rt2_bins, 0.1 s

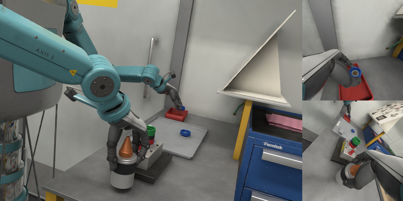R 505 -189 69, 0 0 -100, 50 87 0, 43, tips 16 16 124, 25 75 125, 6 75 125. L 537 479 54, 66 1 -75, 2 -100 0, 21, tips 15 -21 124, 15 -70 125, 7 -45 63. Base. Camera 662 -709 347, -21 95 -23, 96 25 14

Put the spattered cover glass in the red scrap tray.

0 128 128 128 128 128 128 179 128 128 128 128 128 128 128 128 128 128 128 121 128 128 128 240 128 128 128 128 128 128 128 128 128 128 128 128
